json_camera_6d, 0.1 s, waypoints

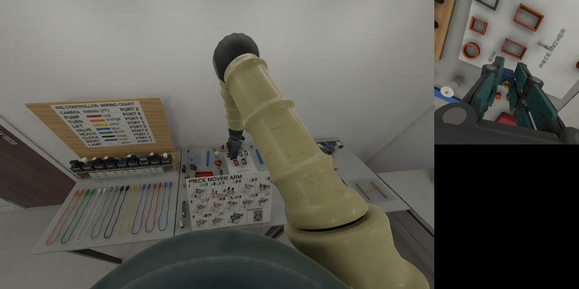R 108 77 992, 0 71 70, 30 67 -68, 19. Base. Head -5 45. Camera 854, 0 -71 -71
{"arm": {"position": [0.108, 0.077, 0.992], "rotation": [0.954, -0.209, 0.214, 0.299, 0.673, -0.677], "gripper": 0.019}, "base": [0.000, 0.000, 0.000], "head": [-0.089, 0.786]}

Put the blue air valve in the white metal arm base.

{"arm": {"position": [0.126, 0.041, 1.038], "rotation": [0.960, -0.202, 0.193, 0.279, 0.680, -0.678], "gripper": 0.000}, "base": [0.000, 0.000, 0.000], "head": [-0.102, 0.793]}
